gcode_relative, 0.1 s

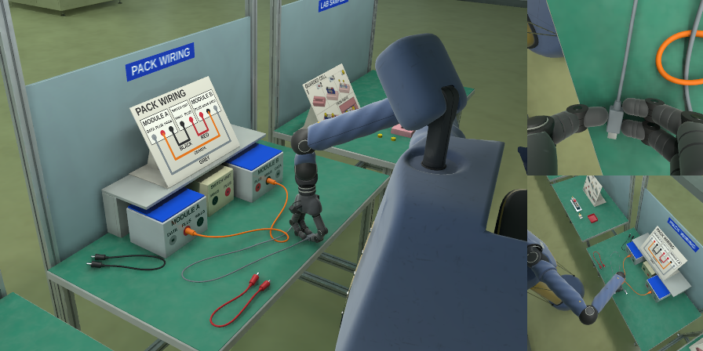R 494 -629 5, -14 7 -99, 89 -42 -15, 16, tips 0 -20 159, 15 18 160, -15 19 160. Base. Camera -50 917 1124, 38 -80 -47, -90 -43 1

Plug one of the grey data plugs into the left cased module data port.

G91 G1 X-0.3 Y0.3 Z0.1 A-1.4 B-1.4 C0.0 S15.8
M100 (thumb) 0.0 1.0 -0.1
